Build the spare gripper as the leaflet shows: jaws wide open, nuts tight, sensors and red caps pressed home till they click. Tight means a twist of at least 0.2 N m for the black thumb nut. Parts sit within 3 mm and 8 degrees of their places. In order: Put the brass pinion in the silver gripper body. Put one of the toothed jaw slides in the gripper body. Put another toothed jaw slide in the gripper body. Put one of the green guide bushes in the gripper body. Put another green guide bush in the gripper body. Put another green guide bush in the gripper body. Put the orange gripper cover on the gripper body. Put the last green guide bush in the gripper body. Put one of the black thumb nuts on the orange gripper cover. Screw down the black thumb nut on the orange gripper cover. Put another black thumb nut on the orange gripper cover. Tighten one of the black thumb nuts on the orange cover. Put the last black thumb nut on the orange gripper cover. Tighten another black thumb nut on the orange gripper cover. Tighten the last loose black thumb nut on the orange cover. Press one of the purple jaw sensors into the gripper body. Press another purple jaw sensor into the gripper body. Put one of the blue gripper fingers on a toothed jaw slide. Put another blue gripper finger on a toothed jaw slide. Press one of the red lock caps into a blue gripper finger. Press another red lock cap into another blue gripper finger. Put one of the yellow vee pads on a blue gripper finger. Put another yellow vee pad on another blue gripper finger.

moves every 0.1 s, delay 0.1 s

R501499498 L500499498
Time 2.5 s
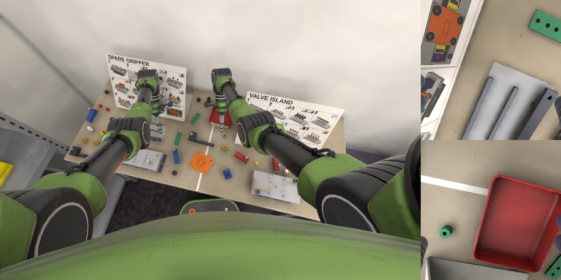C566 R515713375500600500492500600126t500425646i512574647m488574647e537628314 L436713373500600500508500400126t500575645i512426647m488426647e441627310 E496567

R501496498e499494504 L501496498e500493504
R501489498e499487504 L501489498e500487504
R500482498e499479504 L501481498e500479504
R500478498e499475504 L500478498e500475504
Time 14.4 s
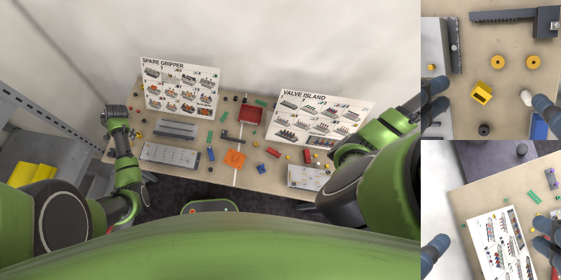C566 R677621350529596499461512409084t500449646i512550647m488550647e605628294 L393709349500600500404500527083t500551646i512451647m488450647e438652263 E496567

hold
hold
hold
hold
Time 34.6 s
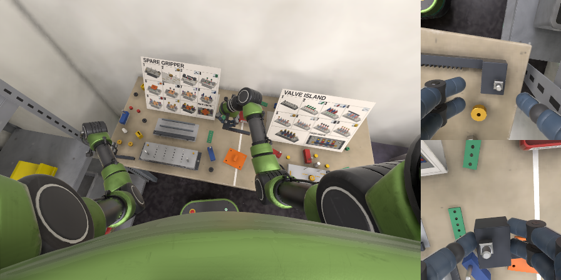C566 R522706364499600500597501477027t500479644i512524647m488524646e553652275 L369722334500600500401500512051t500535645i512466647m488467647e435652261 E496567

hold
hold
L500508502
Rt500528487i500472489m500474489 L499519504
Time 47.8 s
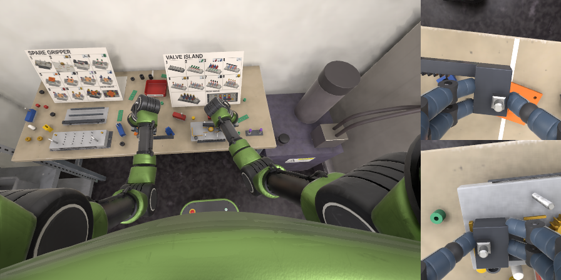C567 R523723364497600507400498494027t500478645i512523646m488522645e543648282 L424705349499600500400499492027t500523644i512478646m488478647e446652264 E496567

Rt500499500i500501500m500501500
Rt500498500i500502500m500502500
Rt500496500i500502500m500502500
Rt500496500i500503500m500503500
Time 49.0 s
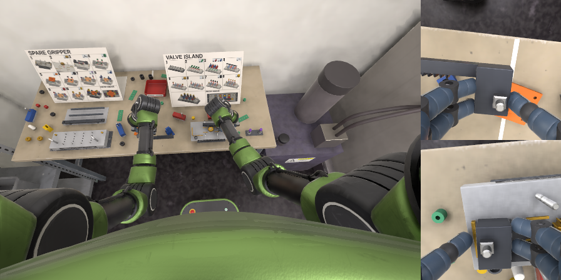C566 R524723365497600506400498493039t500472645i512529647m488527645e543648283 L424705350499600501400499492027t500524645i512479646m488479646e446652264 E496567

hold
R499498499
R498496500t500504500i500496500m500497500
R498496500i500495500m500496500
Rt500505500i500495500m500496500
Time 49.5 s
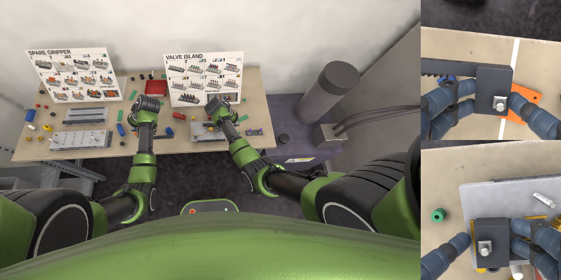C566 R523722365497600506400498493038t500472645i512527647m488526646e542648283 L424705350499600501400499492027t500524645i512479646m488479646e446652264 E496567

Rt500505500i500495500m500496500
Rt500505500i500498500m500496500
Rt500499500i500500499m500496500
Rt500506498i500494498m500496499
Rt500519493i500484495m500487496
Rt500530486i500476491m500478491
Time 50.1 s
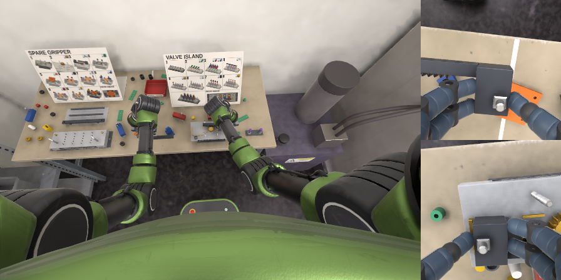C566 R523722365497600506400498493031t500476645i512524646m488523647e542648283 L424705350499600501400499492027t500524645i512479646m488479646e446652264 E496567

Rt500531484i500474490m500476490
Rm500476490
Rt500529486
Ri500473490m500475490
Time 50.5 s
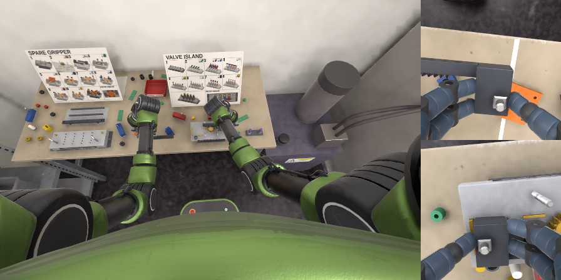C566 R523722365497600506400498493027t500478644i512523646m488522646e542648283 L424705350499600501400499492027t500524645i512479646m488479646e446652264 E496567

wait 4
R500498499
hold
hold
R500500501497499500500
R500501503494498499500
R500501501494498499500
hold
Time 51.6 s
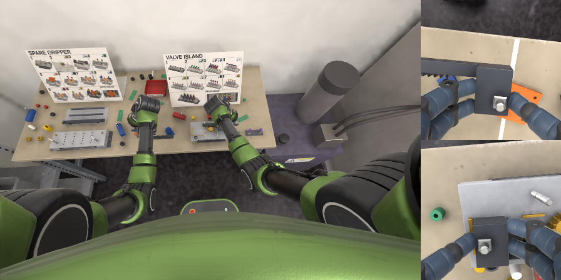C566 R523722366498600502400498492027t500478644i512523646m488522646e541646287 L424705350499600501400499492027t500524645i512479646m488479646e446652264 E496567

R501501496498499500500
R502500495
R502500494
R503500495500499499500
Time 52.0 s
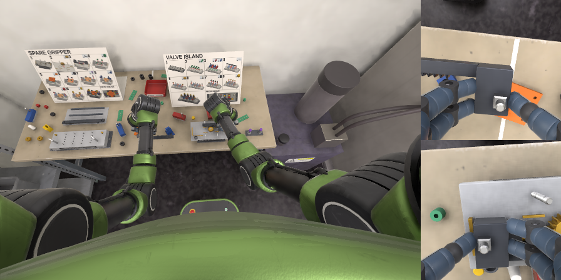C566 R523722365498600500400498491027t500478644i512523646m488522646e541646287 L424705350499600501400499492027t500524645i512479646m488479646e446652264 E496567

R503500497
R503500500t500522491i500479493m500481493
R503500500499498500500t500508497i500493498m500493498
Rt500499500i500501500m500501500
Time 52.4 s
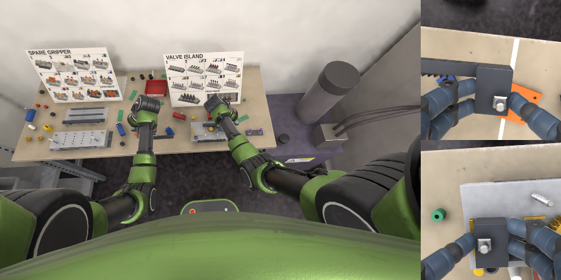C566 R524722365498600500400498490028t500478644i512524647m488522646e542647286 L424705350499600501400500492027t500524645i512479646m488479646e446652264 E496567

Rt500498500i500502500m500502500
Rt500497500i500503500m500503500
Rt500496500i500503500m500503500
Rt500497500
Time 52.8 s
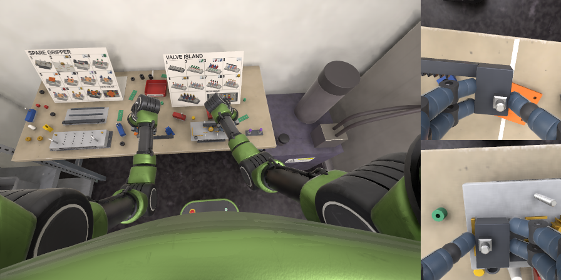C566 R524722365498600499401498489033t500476644i512527647m488525646e541646287 L424705350499600501400499492027t500524645i512479646m488479646e446652264 E496567

Rt500499500
Rt500499500m500501500
Rt500498501m500501500
Rm500502500
Rt500498501
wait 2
R499498499t500499500
R498497499t500504500i500495499m500496500
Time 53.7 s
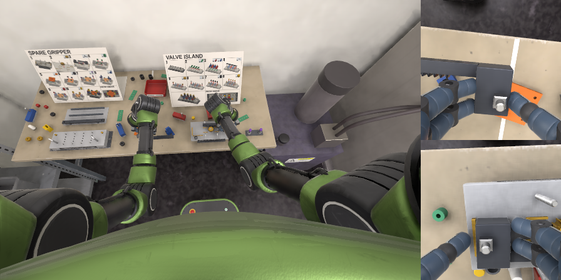C566 R524722365498600499401498489041t500471645i512529647m488529646e541646287 L424705350499600501400499492027t500524645i512479646m488479646e446652264 E496567

hold
R500498498t500505500i500495500m500496500
Rt500504500i500496500m500496500
Rt500499500i500496500m500496500
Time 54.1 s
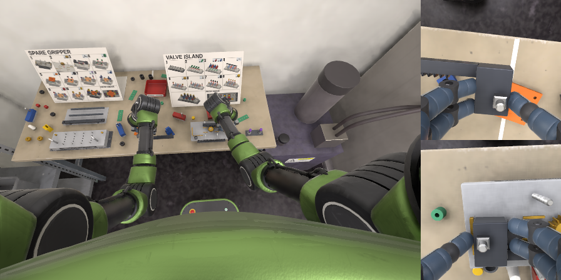C566 R523722365498600499401498489034t500474645i512525646m488526646e541646287 L424705350499600501400499492027t500524645i512479646m488479646e446652264 E496567

Rt500499500i500501500m500496500
Ri500501500m500496500
Rt500506498i500495498m500497499
Rt500519494i500485496m500488496
Rt500529487i500476492m500479492
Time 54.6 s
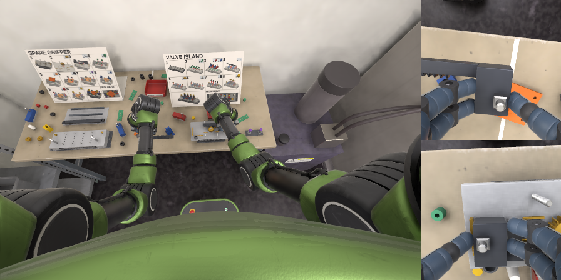C566 R523722365498600499401498489030t500476645i512524646m488522646e541646286 L424705350499600501400499492027t500524645i512479646m488479646e446652264 E496567

Rt500531485i500475490m500476490
Rt500530486i500474490m500475490
R500499500t500529487
R499500501496500499500
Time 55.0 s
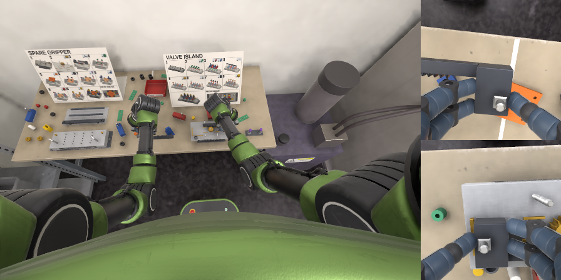C566 R523722365498600499401498489028t500478644i512523646m488522646e541646286 L424705350499600501400499492027t500524645i512479646m488479646e446652264 E496567

R498501503492500499500
R499501503492500500500
R501501502
R501501500
